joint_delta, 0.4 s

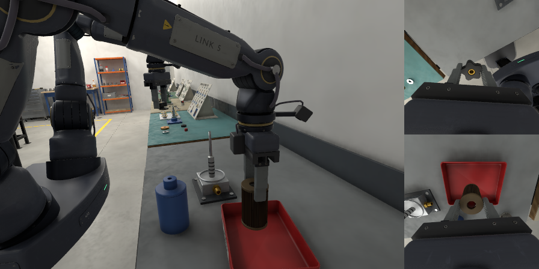R joints 3 43 12 74 -30 70 19, 567 -201 977, -1 0 -100, 0 -100 0, 53. L joints -67 -1 -65 108 -22 75 158, 358 280 1091, 0 0 -100, -50 -87 0, 44. Torso joints 530. Base. Camera 435 -580 1205, 9 96 -28, 99 -11 -6

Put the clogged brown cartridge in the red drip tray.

R516526488515491453496494 L500500500500500500500490 B500500500
